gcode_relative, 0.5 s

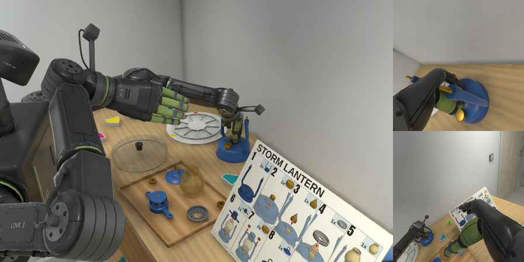R 379 -7 452, 34 73 -60, 91 -41 2, 96, tips 15 -12 123, 21 106 124, 4 106 125, -13 107 122, -28 104 102. L 619 418 66, 0 0 -100, -31 -95 0, 22, tips 17 -29 123, 23 -64 124, 6 -69 125, -10 -43 55, -22 -42 51. Base. Camera 415 -817 870, 5 85 -53, 100 -7 -2

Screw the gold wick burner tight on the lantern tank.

T1 G91 G1 X-0.4 Y-0.1 Z0.1
T2 G91 G1 X0.0 Y-0.6 Z-1.0 A-0.2 B-0.1 C-1.3 S7.0
T2 M100 (thumb) -2.1 0.5 0.2
T2 M100 (index) 0.7 -1.2 1.4
